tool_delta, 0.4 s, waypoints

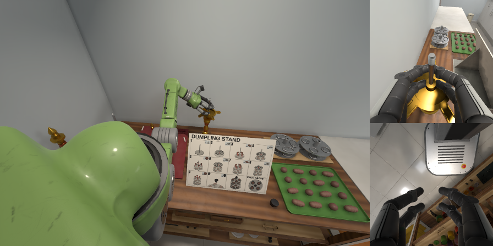R 237 850 -117, 0 100 0, -64 0 77, 29, tips 18 -23 147, 18 23 146, -18 23 146, -18 -23 147. L 145 502 677, 82 57 3, 4 0 -100, 0, tips 19 3 146, 18 -6 146, -18 -16 145, -18 15 146. Base. Head 50 42. Camera 1592, 0 67 74, 100 0 0

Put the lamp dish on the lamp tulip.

R500500500500500500500t500500500i500500500m500500500r500500500 L500501500500500500533t500522501i500476500m500486501r500515501 B500500500
